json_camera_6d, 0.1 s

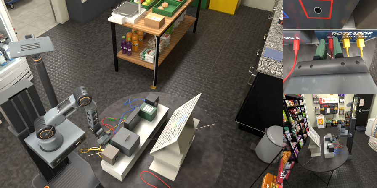R -214 383 1678, 65 76 2, -47 43 -77, 22. Base. Camera 1535, 1 -70 -72
{"arm": {"position": [-0.214, 0.383, 1.678], "rotation": [0.590, -0.492, -0.640, -0.473, 0.432, -0.768], "gripper": 0.022}, "base": [0.000, 0.000, 0.000]}

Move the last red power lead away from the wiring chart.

{"arm": {"position": [-0.218, 0.378, 1.677], "rotation": [0.590, -0.492, -0.640, -0.473, 0.432, -0.768], "gripper": 0.022}, "base": [0.000, 0.000, 0.000]}
